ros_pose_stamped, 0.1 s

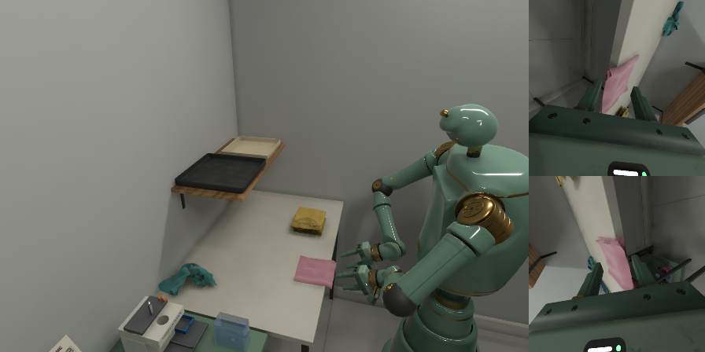R 410 -51 39, 88 0 -47, -47 0 -88, 52. L 412 82 39, 87 -17 -47, 47 1 88, 52. Base. Camera 374 1133 1010, 29 -85 -43, -95 -31 -3
right_pose: {position: {x: 0.4098, y: -0.0509, z: 0.0395}, orientation: {x: -0.606, y: 0.606, z: -0.364, w: 0.365}}
right_gripper: {position: 0.0520}
left_pose: {position: {x: 0.4121, y: 0.0823, z: 0.0393}, orientation: {x: 0.634, y: 0.575, z: 0.310, w: 0.414}}
left_gripper: {position: 0.0524}
base: {forward: 0.0000, left: 0.0000, turn_left: 0.000}

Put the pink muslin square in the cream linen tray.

right_pose: {position: {x: 0.4154, y: -0.0518, z: 0.0309}, orientation: {x: -0.592, y: 0.592, z: -0.386, w: 0.387}}
left_pose: {position: {x: 0.4164, y: 0.0794, z: 0.0298}, orientation: {x: 0.622, y: 0.559, z: 0.334, w: 0.435}}
base: {forward: -0.0002, left: 0.0000, turn_left: 0.000}
